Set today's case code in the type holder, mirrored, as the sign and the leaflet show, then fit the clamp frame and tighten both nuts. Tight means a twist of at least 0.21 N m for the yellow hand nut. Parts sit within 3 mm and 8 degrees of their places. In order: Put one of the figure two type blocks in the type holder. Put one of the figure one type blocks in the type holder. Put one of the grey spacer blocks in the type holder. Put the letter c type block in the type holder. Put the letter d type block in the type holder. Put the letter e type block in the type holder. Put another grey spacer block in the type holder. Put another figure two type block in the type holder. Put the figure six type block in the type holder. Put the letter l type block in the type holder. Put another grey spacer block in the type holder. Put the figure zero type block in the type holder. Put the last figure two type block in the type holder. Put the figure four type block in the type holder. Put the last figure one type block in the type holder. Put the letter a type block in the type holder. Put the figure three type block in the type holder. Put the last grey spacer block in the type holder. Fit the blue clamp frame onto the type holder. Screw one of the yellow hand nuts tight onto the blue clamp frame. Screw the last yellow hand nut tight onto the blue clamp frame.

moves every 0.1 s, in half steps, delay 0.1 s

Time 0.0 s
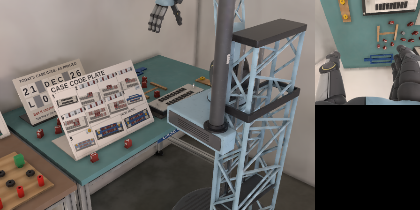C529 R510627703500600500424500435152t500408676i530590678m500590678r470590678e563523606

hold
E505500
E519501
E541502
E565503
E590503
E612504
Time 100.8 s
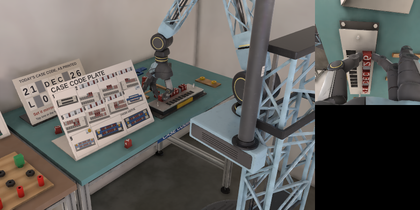C529 R502694627499600501426498568019t500477676i530602674m500519678r470594676e562531593

Rt500504499i500503498m500493498
R500500500t500499500i500501500m500499500
R500502500m500501500
Rt500499500
Rm500501500
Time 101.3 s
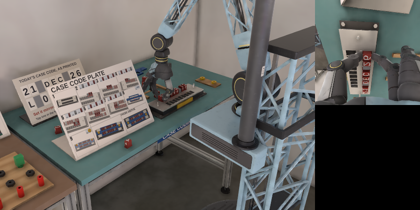C529 R502694627499600501426498568022t500475676i530602674m500520678r470594676e562531593

Rt500499500m500502500r500502499
Rt500496500i500504498m500506500r500506497
Rt500495500
Rt500497500i500506496m500504500r500508496
Rt500499500i500512492r500516491
R500488500t500498500i500510493m500503500r500519488
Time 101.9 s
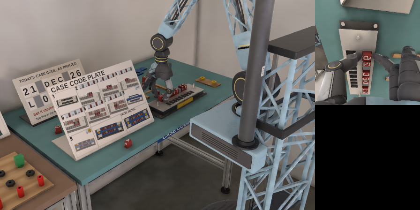C529 R502694627499600501426498568032t500471676i530605672m500526678r470601673e562531593

R501470503t500496500i500515488m500505500r500518488
R498460511499486502500i500510492m500504500r500512491
R495460526495462504500i500509493r500507494
R491474540491442503500i500508493
R490494548489432502500i500505496r500502498
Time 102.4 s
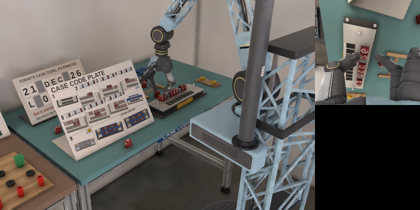C529 R501686629497600500418498557039t500468676i530618663m500530678r470622659e567529591

R488512552489426502500i500504496e521538590
R489520555487420501500r500501499
R489522557488418500500i500502498
R486524555488418497500
R486522551489422495500
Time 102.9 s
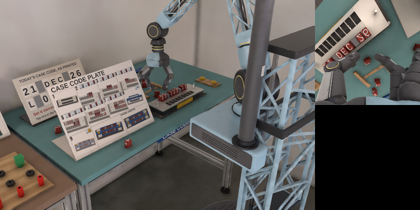C529 R498689643501599488401499488040t500467676i530624657m500530678r470624657e572539614

R489520543492436497500
R492516531495454497500
R495510518498472496500
R496506509499486497500
R498502503500494500500
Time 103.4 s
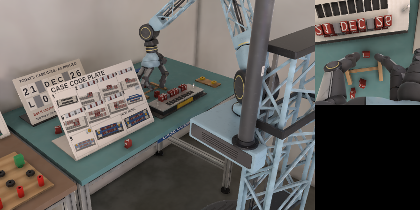C529 R496694653513598483421500438040t500467676i530625657m500530678r470624657e570552630

hold
hold
hold
hold
R503518502t500501500m500499500
R506536506t500504499i500498502m500494499r500498502
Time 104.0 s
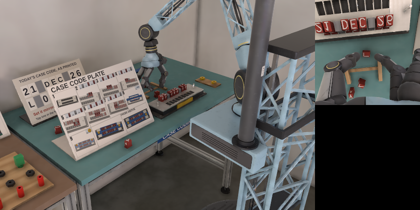C529 R496694654513598483422499437040t500467676i530625657m500530678r470624657e569553630

R504536505t500502500i500500501m500498500r500501500
R502524501t500503499m500496499r500500501
R501512498t500506499i500496503m500492498r500496504
R500506500t500503500i500500499m500498500r500499500
R500504500t500505501i500502498m500497501r500501499
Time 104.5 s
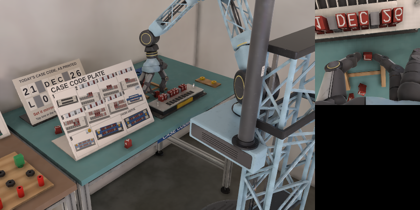C529 R497701655513598483422500437029t500471675i530621660m500523677r470623659e568556633

Rm500498501r500503497
R500502500t500504500m500496500
Rt500505500m500496500
Rt500504499i500502498m500495499
Rt500509497i500499501m500487495r500499500
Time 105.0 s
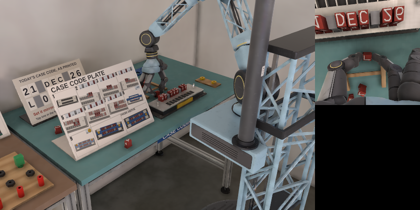C529 R496702655513598484422499437022t500476676i530622660m500521678r470621660e567556634

Rt500514495i500495504m500479491r500496503
Rt500512495i500492506m500481492r500493506
R500496500t500512496i500491507m500482493r500494504
R501480498i500492506r500496503
R506460499500504500500i500492505r500496502
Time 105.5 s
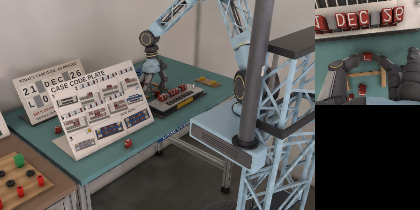C529 R496701655513598484422500437018t500478675i530614666m500519677r470613667e568556634

R520436499500518500500t500511496i500496503r500494504
R540420497499536502500i500497502r500496503e556446453
R567432496497560505500i500496503r500494503
R589456495497578508500i500498501r500497502
R593478493497582508500r500499500e556442424
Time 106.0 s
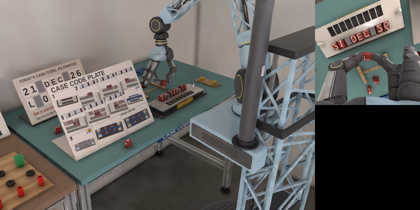C529 R507684654504598480405497468018t500478675i530606671m500519677r470604672e579544623

R589488491497578508500i500502499r500497501e525444414
R588494490498578506500r500498501e511448409
R594494491500584507500r500496502e509454408
R592500490501580506500r500495502e507462419
R582510491502572504500r500497502e512474441
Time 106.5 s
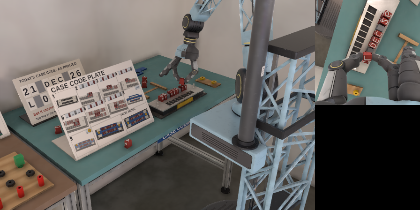C529 R529682652484597484407490536018t500478675i530605672m500519677r470602673e587529599

R554530494502548504500r500497501e511492483
R525544497502518501500r500497501e505510522
R506544499r500499500
R500528500r500497501
R501512498
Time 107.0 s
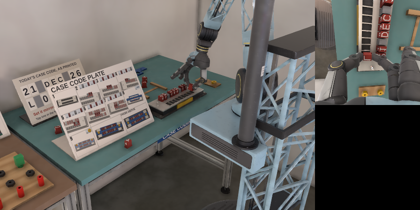C529 R541691651477597493427488567018t500478675i530606672m500519677r470596676e589528596

R500504500500500500500
hold
hold
hold
R501502498502500501500
R501504498e493498496
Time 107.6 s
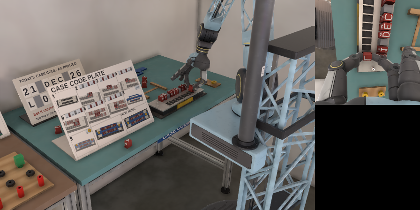C529 R542692651477597493427488567018t500478675i530606672m500519677r470594676e589529598

R501504498e491498499
R499506497
R504506498
R504504498
R502502497
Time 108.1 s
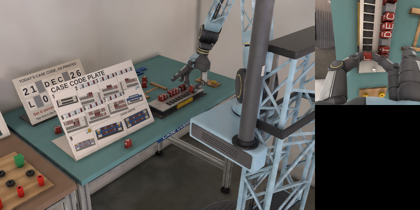C529 R542693650476597493427487567018t500478675i530606672m500519677r470594676e588529598

R501504498
R503502499
hold
R501500498
hold
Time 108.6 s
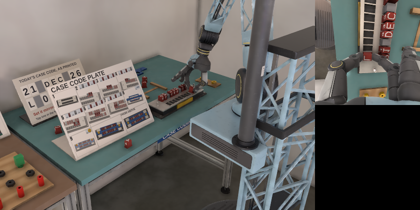C529 R542693650476597494427486567018t500478675i530606672m500520677r470594676e589529599

hold
Rt500506498i500501499m500491497
R501502498t500499500i500501500m500499500
Rm500501500
hold
Rt500499500i500501499
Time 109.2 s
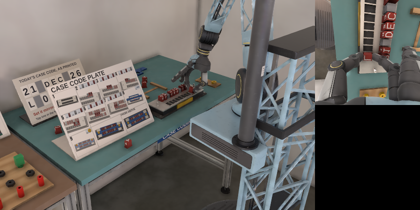C529 R542694650476597494427487567021t500477675i530605672m500521678r470594676e589529599

Rt500498500m500500499
Rt500496500m500502500
hold
Rt500498500m500503500
Rm500501500
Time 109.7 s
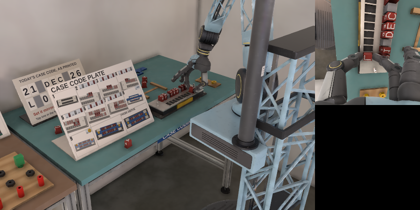C529 R542694650476597494427487567026t500474675i530606671m500524678r470594676e589529599

R499488502t500497500i500504497m500503500r500507497
R498470503t500495500i500511492m500505500r500517491
R482456505501502498500t500495500i500514490r500520488
R455454507502502497500t500496500i500513490r500519487
R424466511502500494500i500509493r500515489
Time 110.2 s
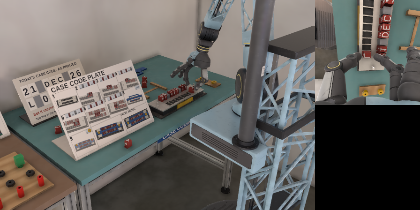C529 R542689650477597494427487567034t500471676i530612667m500528678r470604672e588527594

R406484513502502494500i500505495m500501500
R396502516502502494500i500503497r500507495
R391514518502502494500i500501499
R387516520502502494500
R387516520503502492500i500503497
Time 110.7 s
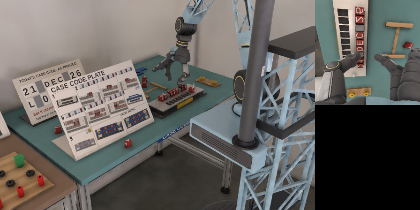C529 R519684654482598496427490568039t500468676i530621661m500530678r470624658e574530597

R389514517504502493500i500504496
R389514517503504495500
R388514518503504495500
R387514520503502492500
R385514519503502492500
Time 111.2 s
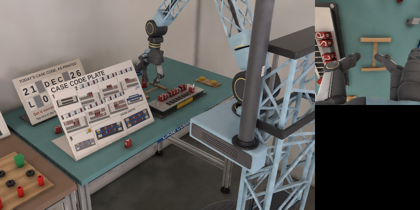C529 R486689659490599497429494570039t500468676i530621660m500530678r470625657e553539605

R385514519503502495500
R387514520503502495500
R387512520503504495500
R398510518503502495500
R419506514503502495500
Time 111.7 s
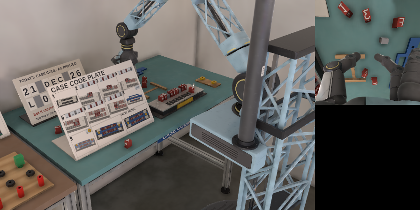C529 R454693665497600499431499572039t500468676i530621660m500530678r470625657e530554609

R443504511502502497500
R465504506
R483502504
R494500501
hold
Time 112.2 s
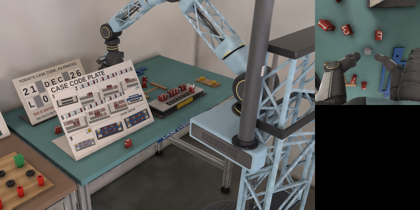C529 R440694667500600500431500573039t500468676i530621660m500530678r470625657e520563610

hold
hold
hold
R500520500i500504497
R500538500500502500500t500503499i500502498m500495499r500499501
R500538500t500501500i500503497m500500501r500500499
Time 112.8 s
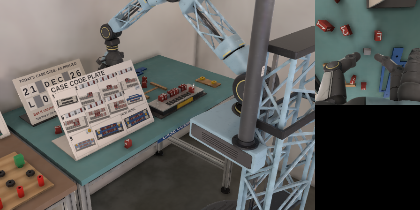C529 R440694667500600500431500573039t500468676i530621660m500530678r470625657e519564611

R500524500t500502500i500501499m500498500r500499500
R502510501t500506499i500497502m500492498r500498502
R502506501t500502500i500501499m500497500r500503497
R503504499t500504501m500496501
R501504498t500503501m500498502r500504496
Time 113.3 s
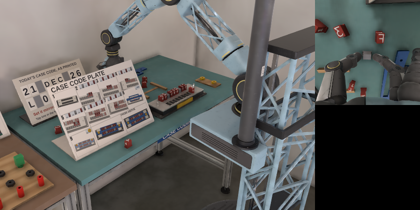C529 R440702668500600500432500573029t500472675i530622659m500524677r470621661e517567612

Rm500496501
R500500500t500505500m500495500
Rt500505500
Rt500503499i500499501m500494498r500504497
Rt500507497i500494505m500487495r500501499
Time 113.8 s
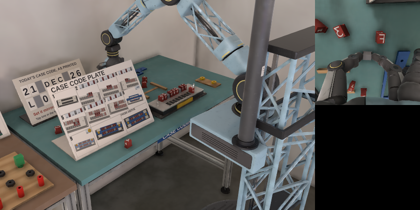C529 R440702667500600500432500573022t500476676i530624657m500521679r470620661e517567612

Rt500511496i500493506m500480492r500496503
R500496500t500510496i500492506m500483493r500492506
R504480500t500510497i500492506r500492506
R514462497i500492506m500484494r500492506
R547454490502498501500i500492505r500492505
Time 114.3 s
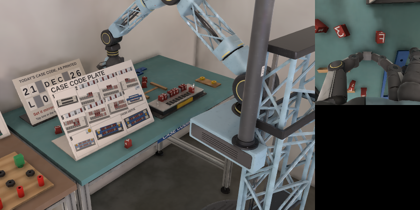C529 R440702667500600500432500573019t500477675i530617663m500519678r470617664e518566612

R582456484503498502500i500492505r500492505
R605464477505498503500i500492505r500492505
R613476473502498504500i500492505r500492505
R613482473502496504500i500492505r500492505
R615482477503498502500i500492504m500485494
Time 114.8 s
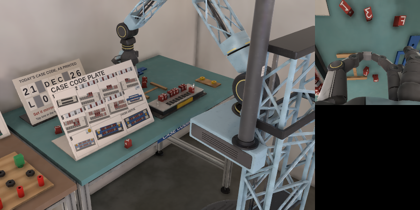C529 R462691662497600503431495572019t500477675i530604672m500519678r470604672e534548604

R616484475503498502500
R613486476503496502500i500496502r500499500
R613488476503496502500i500497501
R614486474503498502500
R616486475502498504500r500498501
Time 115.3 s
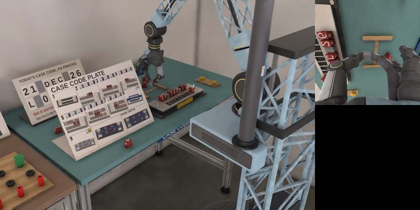C529 R493687656493599508429489569019t500477675i530596676m500519678r470598675e555534595

R618488476502498504500
R619488474503498502500
R616488472502498501500
R606492473502498501500
R590502479502498501500
